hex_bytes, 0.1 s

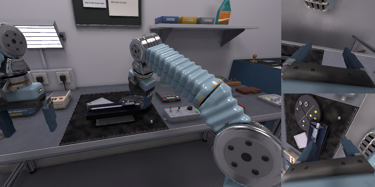R -6 234 499, -9 90 43, 64 38 -67, 76. L -298 235 303, 0 100 0, -97 0 -22, 94. Camera 1194, 0 40 92, 100 0 0

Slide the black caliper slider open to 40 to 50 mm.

7FF79183284383564E310800800800800800800000
